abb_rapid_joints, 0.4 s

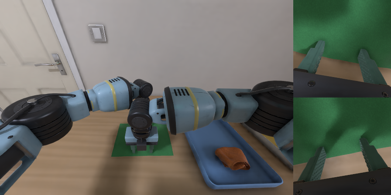R joints 136 10 -102 98 95 -78 86, 479 17 777, 5 0 -100, 2 -100 0, 60. L joints 129 5 -97 59 99 -88 -125, 616 19 780, -6 0 -100, -2 100 0, 60. Torso joints 257. Base. Head 0 32. Camera 249 0 1178, 85 0 -53, 0 -100 0
T_ROB_R: MoveAbsJ [136.1,10.2,-102.4,98.1,95.4,-78.0,85.5], vmax, fine, tool0;
T_ROB_R: g_MoveTo 60.2;
T_ROB_L: MoveAbsJ [129.3,4.7,-97.3,59.0,99.0,-87.5,-125.1], vmax, fine, tool0;
T_ROB_L: g_MoveTo 59.8;
Set_torso [256.6];
Set_base [0.0,0.0,0.0];
Set_head [0.0,32.0];

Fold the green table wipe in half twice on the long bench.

T_ROB_R: MoveAbsJ [135.0,10.2,-103.0,98.1,94.3,-77.2,85.4], vmax, fine, tool0;
T_ROB_L: MoveAbsJ [128.3,4.5,-97.5,58.5,98.4,-86.8,-125.3], vmax, fine, tool0;
Set_base [0.0,0.1,0.0];
